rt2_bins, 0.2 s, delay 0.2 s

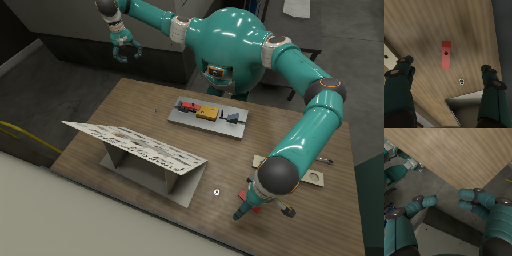R 338 -369 164, 0 0 -100, 77 -64 0, 36, tips 0 -27 129, 12 26 131, -12 25 131. L 638 363 81, 0 0 -100, 95 -31 0, 126, tips 0 75 146, 12 -74 147, -12 -74 147. Base. Camera 793 299 660, -42 -34 -84, -51 86 -9

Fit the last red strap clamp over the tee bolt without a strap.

0 128 128 128 128 128 128 183 128 128 128 128 128 128 128 128 128 128 128 120 128 128 128 53 128 125 128 128 133 128 128 133 128 128 128 128
